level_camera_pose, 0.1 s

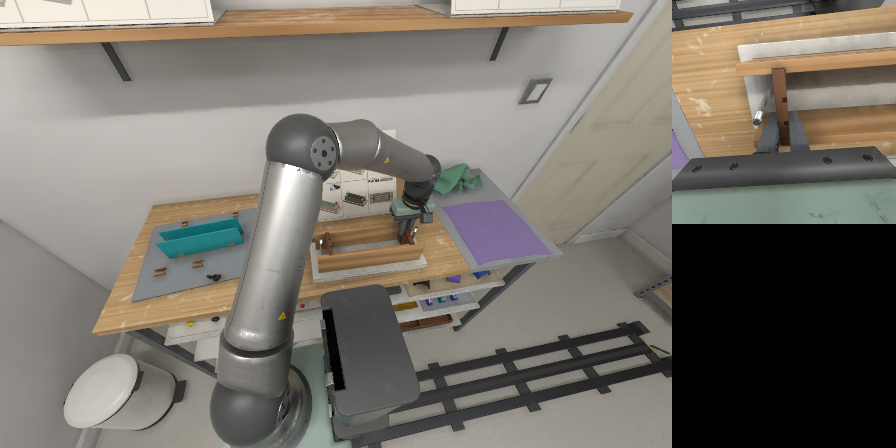R 214 571 488, 0 100 0, -99 0 -17, 11. Base. Head -100 48. Camera 1526, 0 74 67, 100 0 0
R554643372500600500401500483011 B500500500 E500500

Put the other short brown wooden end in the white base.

R553644372500600500401500483000
